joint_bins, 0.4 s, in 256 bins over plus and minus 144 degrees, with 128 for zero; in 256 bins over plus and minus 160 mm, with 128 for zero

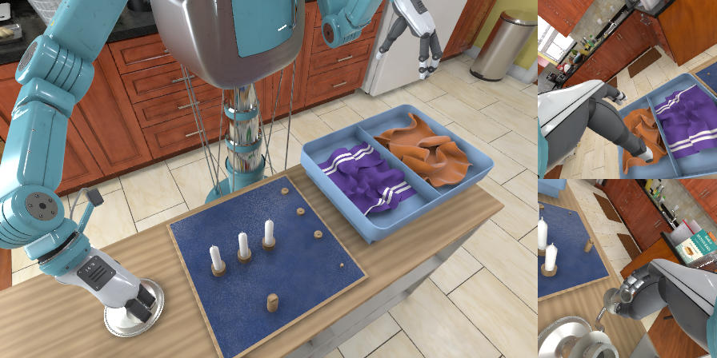R joints 13 54 2 57 81 -57 -51, 420 -596 184, -1 0 -100, 97 23 -1, 25, tips 15 28 125, 24 68 126, 6 67 126. L joints 30 1 -21 123 -3 -114 20, 448 126 372, 0 0 -100, -100 0 0, 96, tips 15 12 123, 21 -106 124, 4 -106 125. Torso joints 480. Base. Camera 702 -559 713, -46 46 -75, 70 72 2

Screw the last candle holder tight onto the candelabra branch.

136 127 126 119 131 121 113 11 132 158 112 126 111 121 127 111 121 128 128 128 128 128 128 128 255 128 128 128 128 128 128 128 128 128 128 128 128 128
